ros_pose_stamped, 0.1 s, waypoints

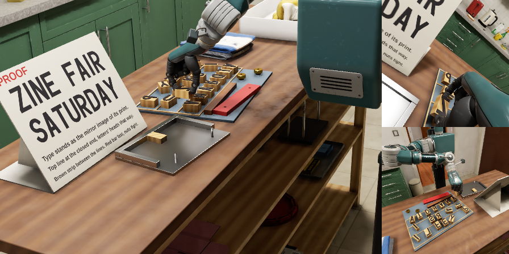R 479 -77 83, 0 0 -100, 100 -5 0, 23, tips 15 21 124, 15 73 125, 7 45 62, -10 43 56, -22 42 51. Base. Camera -291 1236 664, 45 -79 -41, -88 -48 -5
pose: {position: {x: 0.4787, y: -0.0765, z: 0.0833}, orientation: {x: 0.725, y: 0.689, z: 0.002, w: 0.001}}
gripper: {position: 0.0227}
thumb: {thumb_x: 0.0152, thumb_y: 0.0212, thumb_z: 0.1239}
index: {index_x: 0.0152, index_y: 0.0728, index_z: 0.1253}
middle: {middle_x: 0.0066, middle_y: 0.0450, middle_z: 0.0625}
ring: {ring_x: -0.0098, ring_y: 0.0429, ring_z: 0.0560}
little: {little_x: -0.0216, little_y: 0.0415, little_z: 0.0508}
base: {forward: 0.0000, left: 0.0000, turn_left: 0.000}

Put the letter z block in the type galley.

pose: {position: {x: 0.4598, y: -0.0215, z: 0.0773}, orientation: {x: 0.733, y: 0.680, z: 0.001, w: 0.000}}
gripper: {position: 0.0084}
thumb: {thumb_x: 0.0160, thumb_y: 0.0341, thumb_z: 0.1213}
index: {index_x: 0.0169, index_y: 0.0593, index_z: 0.1229}
middle: {middle_x: 0.0066, middle_y: 0.0451, middle_z: 0.0624}
ring: {ring_x: -0.0100, ring_y: 0.0423, ring_z: 0.0562}
little: {little_x: -0.0209, little_y: 0.0406, little_z: 0.0514}
base: {forward: -0.0003, left: 0.0002, turn_left: 0.000}
